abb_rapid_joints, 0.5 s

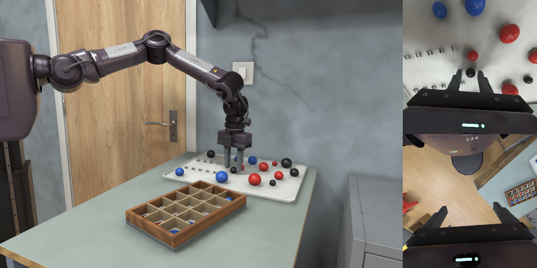R joints 158 11 -119 84 80 115 -42, 307 17 470, 0 0 -100, 0 100 0, 110. L joints 13 111 -54 73 -57 30 2, 241 720 30, 0 -1 -100, 92 38 -1, 37. Torso joints 736. Base. Camera 1013 221 336, -88 43 -21, 44 90 1
T_ROB_R: MoveAbsJ [157.8,11.0,-118.8,83.6,80.0,115.0,-42.4], vmax, fine, tool0;
T_ROB_R: g_MoveTo 110.0;
T_ROB_L: MoveAbsJ [13.4,111.1,-53.6,73.2,-57.3,30.5,2.5], vmax, fine, tool0;
T_ROB_L: g_MoveTo 37.0;
Set_torso [735.6];
Set_base [0.0,0.0,0.0];

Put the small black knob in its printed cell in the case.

T_ROB_L: MoveAbsJ [12.9,110.3,-53.4,72.6,-57.1,30.3,2.4], vmax, fine, tool0;
T_ROB_L: g_MoveTo 0.0;
Set_base [0.0,-0.1,0.0];
